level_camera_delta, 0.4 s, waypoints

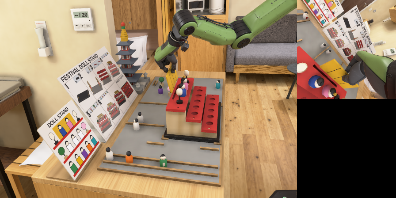R 58 367 976, 26 89 37, -95 17 27, 0, tips 15 37 124, 16 54 126, 6 45 65, -10 42 57. Base. Camera 592, -3 45 89, 100 7 0

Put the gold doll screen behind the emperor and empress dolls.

R500500500t501507498i501493498r500499501 B501500504
